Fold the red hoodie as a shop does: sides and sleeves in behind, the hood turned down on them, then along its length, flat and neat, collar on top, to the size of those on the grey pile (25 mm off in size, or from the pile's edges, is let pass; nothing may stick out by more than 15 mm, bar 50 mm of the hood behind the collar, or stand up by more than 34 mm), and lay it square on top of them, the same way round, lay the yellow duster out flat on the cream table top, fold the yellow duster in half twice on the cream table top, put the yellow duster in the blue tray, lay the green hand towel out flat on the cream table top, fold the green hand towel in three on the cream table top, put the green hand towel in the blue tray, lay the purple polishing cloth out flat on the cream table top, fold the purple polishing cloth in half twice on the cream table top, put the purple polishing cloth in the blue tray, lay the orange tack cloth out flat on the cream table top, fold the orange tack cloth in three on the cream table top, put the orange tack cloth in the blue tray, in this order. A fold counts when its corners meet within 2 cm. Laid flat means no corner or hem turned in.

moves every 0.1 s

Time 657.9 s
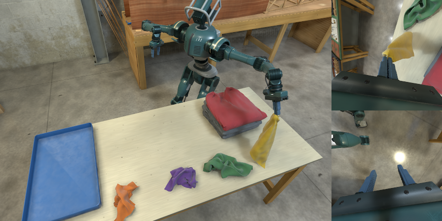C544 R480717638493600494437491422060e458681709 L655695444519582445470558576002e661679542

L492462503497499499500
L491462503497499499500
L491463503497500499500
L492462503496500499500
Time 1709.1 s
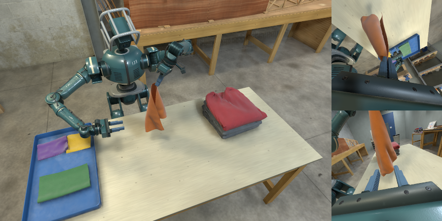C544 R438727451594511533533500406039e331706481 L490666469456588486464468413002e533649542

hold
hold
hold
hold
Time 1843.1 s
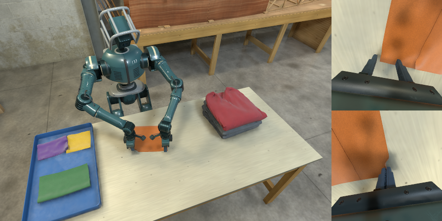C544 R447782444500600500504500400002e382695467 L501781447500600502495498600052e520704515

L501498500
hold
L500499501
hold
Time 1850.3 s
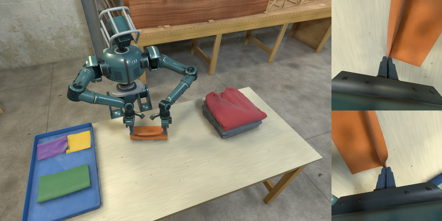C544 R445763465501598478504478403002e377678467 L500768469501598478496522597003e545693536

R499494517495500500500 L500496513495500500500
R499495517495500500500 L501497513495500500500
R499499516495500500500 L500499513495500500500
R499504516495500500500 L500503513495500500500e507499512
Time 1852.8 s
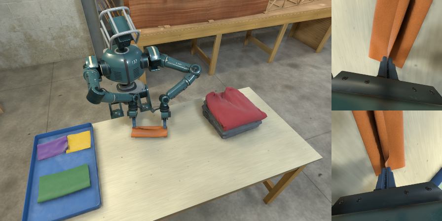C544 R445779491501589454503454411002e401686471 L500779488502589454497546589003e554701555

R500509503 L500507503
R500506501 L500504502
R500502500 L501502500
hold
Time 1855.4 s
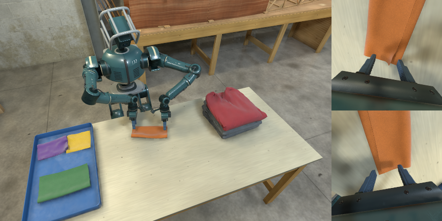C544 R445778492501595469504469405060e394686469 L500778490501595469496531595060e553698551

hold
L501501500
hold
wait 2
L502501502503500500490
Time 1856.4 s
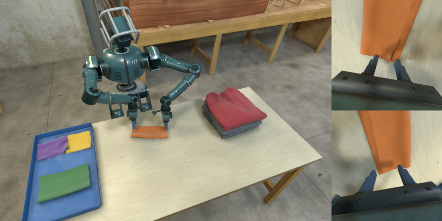C544 R445778492501595469504469405060e395686469 L502780491501598478496522598046e552697549

L500502502505500501500e498496495
L499503501505500500500
L500503501504500500500
L500503502504500500500
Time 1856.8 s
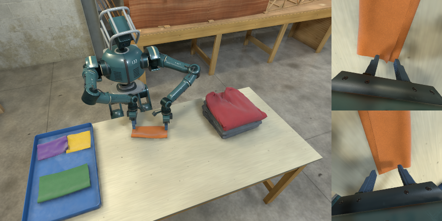C544 R445778492502595469504469405060e395686469 L502780491500599486496514599042e551696547

R500500501 L500502502505500500500
hold
L500501500
hold
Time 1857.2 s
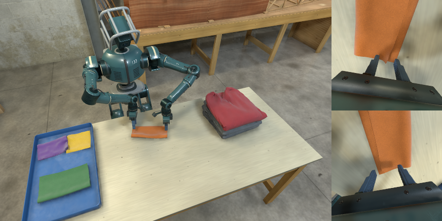C544 R445778492501595469504469405060e395686469 L502781492500600491496509600042e551696546

hold
L500502501500500500508
L499504502499500500500
L499504503
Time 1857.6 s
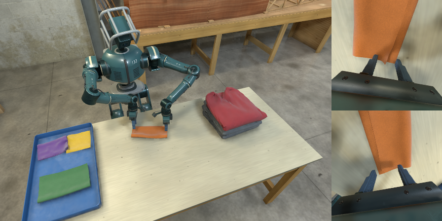C544 R445778492501595469504469405060e395686469 L502783492500600490496510599050e551697546

L499503503
L499502501
L500502500
L501502500
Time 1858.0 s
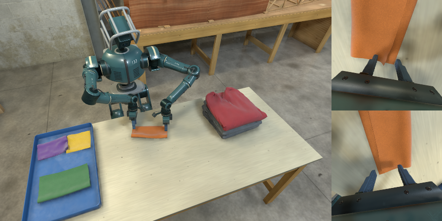C544 R445778492501595469504469405060e395686469 L502784493500600490496510599050e551698546

L500502500500500499488
L500501501499500499500
L500500502
L500500502499500501500
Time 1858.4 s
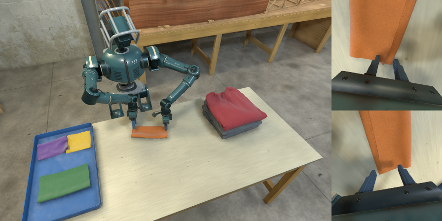C544 R445778492501595469504469405060e395686469 L502784493501599489496511599038e551698546

L500500502
L500500502499500500500
L500500502498500500490
L500501503
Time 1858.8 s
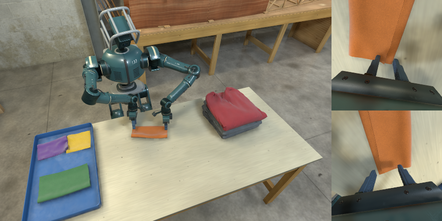C544 R445778492501595469504469405060e395686469 L502784494500599487496513599033e552698548

L500501503499500500500
L500500502498500499497
L500500502
L500500502499500500500
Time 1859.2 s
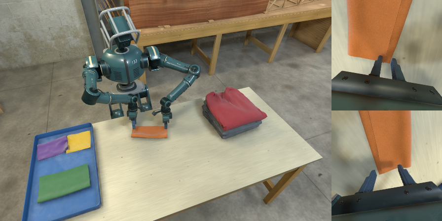C544 R445778492501595469504469405060e395686469 L502784495501599485496515599025e552698549

L500500502
L500500501499500500500
hold
L500500500500500500505
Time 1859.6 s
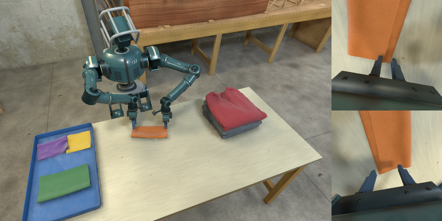C544 R445778492501595469504469405060e395686469 L502784496501599484496516599025e553698550

hold
hold
L500501500500500500497
hold
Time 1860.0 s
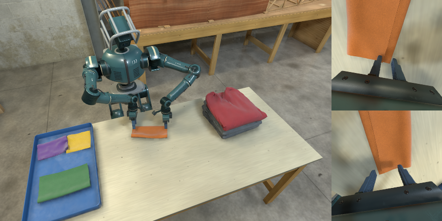C544 R445778492501595469504469405060e395686469 L502784496501599484496516599027e553698550

hold
hold
L501501499501500500500
L501501499502500500500
L501501499503500500500
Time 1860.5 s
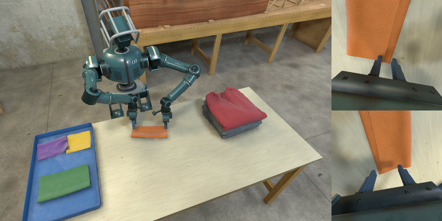C544 R445778492501595469504469405060e395686469 L502784496501599486496514599027e552698549

L500501499504500500500
L500501499504500500500
L500501500
hold
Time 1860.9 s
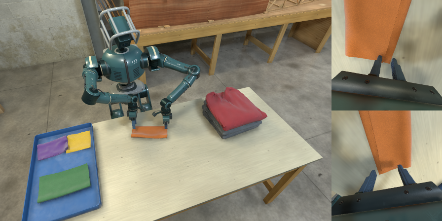C544 R445778492501595469504469405060e395686469 L502784496501600491496509600027e551698547

hold
L500502500
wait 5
L500501501500500500496
hold
L500502502500500500496
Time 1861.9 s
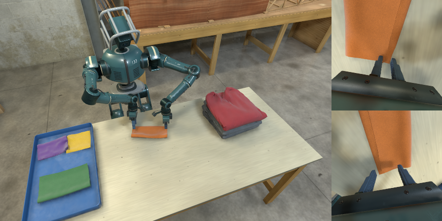C544 R445778492501595469504469405060e395686469 L502784496501600490496510599023e551698548

L500502503
L500502503499500500494
L500502503
L501502503500500500495
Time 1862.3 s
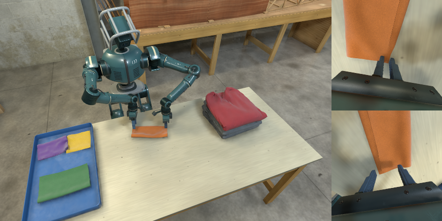C544 R445778492502595469504469405060e395686469 L502784497501599489496511599016e552698549

L500502503500500500500
hold
hold
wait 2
L500502502501500500504
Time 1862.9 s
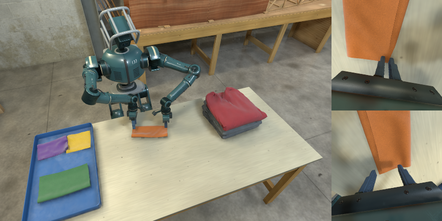C544 R445778492501595469504469405060e395686469 L502784497501599488496512599012e552698549

hold
L500502501
L500502500500500500497
hold
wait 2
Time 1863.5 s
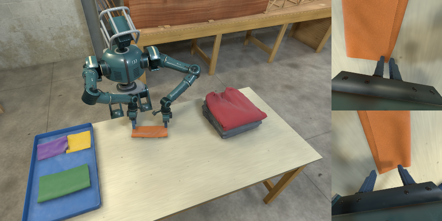C544 R445778492502595469504469405060e395686469 L502784497501599488496512599013e552698549

hold
hold
hold
R500499500502500500500 L500499501
R500497500504500500500 L500496501
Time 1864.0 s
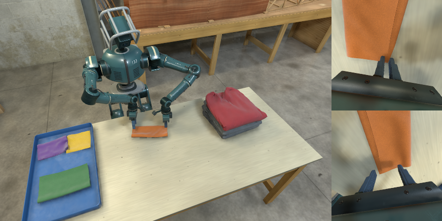C544 R445778492501596471504471404060e394686469 L502784498501599489496511599013e552698550

R500495499505500500500 L501494500501500500505
R499495499505500501480 L501492499501500500527
R499494500506500501500 L499489498501500501500
R499492501508500500500 L498486497502500501500
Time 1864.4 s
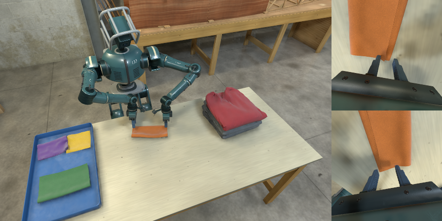C544 R444775492500598480504480402041e390684468 L502780497500600490496510599039e553697550

R499492501509500500500 L497485497503500500500
R498493501508500500500 L496485496
R499493501508500500500 L496485496502500500500
R500493501508500500500 L497487497503500500500
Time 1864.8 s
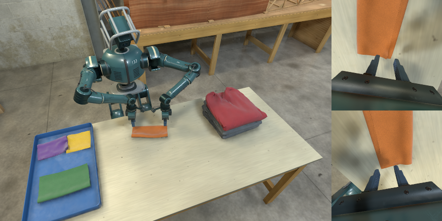C544 R444772493500600492504492400040e384683467 L500773496500600494496506600040e552694548

R500496501 L498492498
R500499500
R500500500 L500500500
hold
R500501500501500500467 L500501500500500500467
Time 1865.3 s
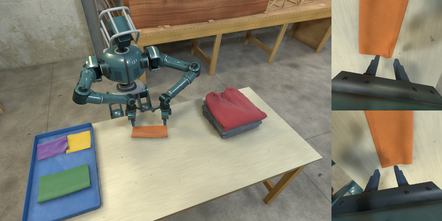C544 R444771493500600495504495400040e382683467 L500771495500600495496505600040e551693547

R500503499 L501503499
R500506499 L502506497501500500500
R499508499501500500500 L502507497
R499508498502501500500 L502507497501500500500
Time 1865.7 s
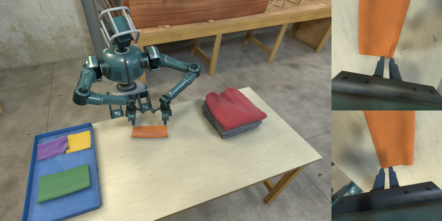C544 R444773493500600496504496400008e382685467 L500774494500600496496504600010e551694546

R499507498 L502507497501500500500
R500507499501500500500 L501508497501500500500
R500507499502500500500e501502500 L501508497501500500500
R499507499 L502507497501500500500
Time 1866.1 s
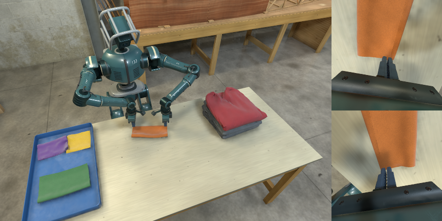C544 R443777492500600499503499400004e382687467 L501777493500600498496502600004e550695545

R499507498501500500500 L502507497501500500500
R499508499 L502507498501500500500
R499507500501500500500 L501506499501500500500
R499506501 L500506501
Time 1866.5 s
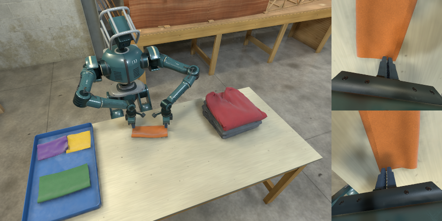C544 R443780491500600500503500400004e382689467 L502780492500600500496500600004e549697543

R499506501 L500506502
R500506501 L500506502
R500506502 L500506501
R499505502 L501506501
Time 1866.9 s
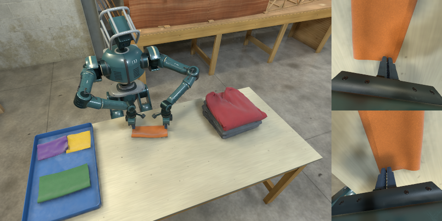C544 R443782492500600501503501400004e382691467 L502783493500600500496500600004e549698543

R499503501
hold
L500500500
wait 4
L499499500
hold
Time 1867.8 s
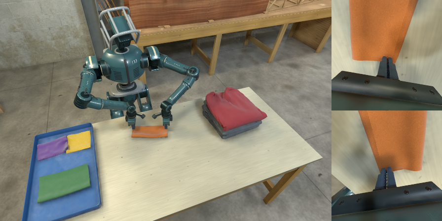C544 R443783492500600501503501400004e382691467 L502783493500600500496500600004e549698543

hold
hold
R500501500 L500502499
R500504500 L500504499
R500505500 L500505500
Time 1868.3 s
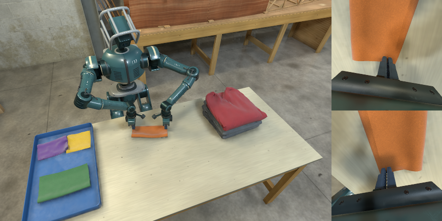C544 R443784492500600501503501400004e383692467 L502784493500600500496500600004e549699543

R500505500 L500506501
R500506500 L500507500
hold
L500506501
hold
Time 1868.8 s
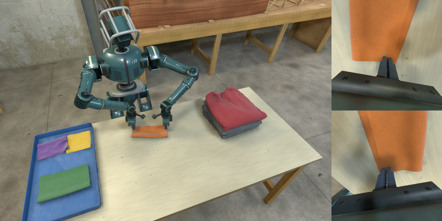C544 R443784492500600500503500400004e383692467 L502784493500600499496501600004e549699543

hold
hold
R500505500
L500505500
hold
L500506500
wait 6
R500500500 L501501501
R500495500 L501496501
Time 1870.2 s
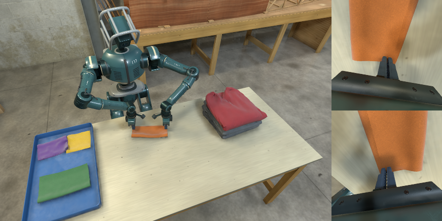C544 R443784492500600500503500400004e383692467 L502784493500600499496501600004e549699543

R500491501 L500491501501500500500
R500489501500499500540 L499488500501500500540
R501491499500499500540 L499491499500500500540
R501494497500500500540 L499494499499500500540
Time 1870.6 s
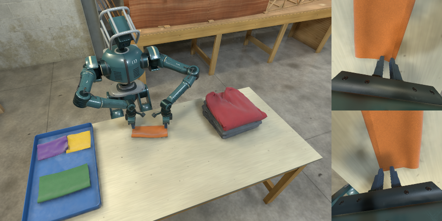C544 R443780492500600501504501400023e382689467 L502780493500600500496500600021e549697544

R501495497499501500540 L498494499499500500540
R501494497499500500540 L498493499499500500540
R501494497500500500540 L498494499500500500540
R501494497500500501539 L499495499500500500540
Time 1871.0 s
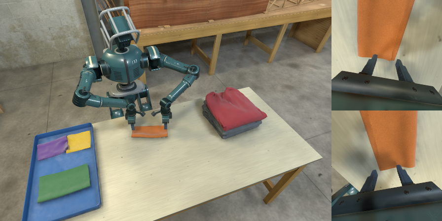C544 R443777491500600500504500400059e381688467 L501777492500600499496501600057e550696544

R502494497499500501500 L499494498499500500532
R502494497499500500500 L499494499
R502494497 L499494499
R501494498 L499495499
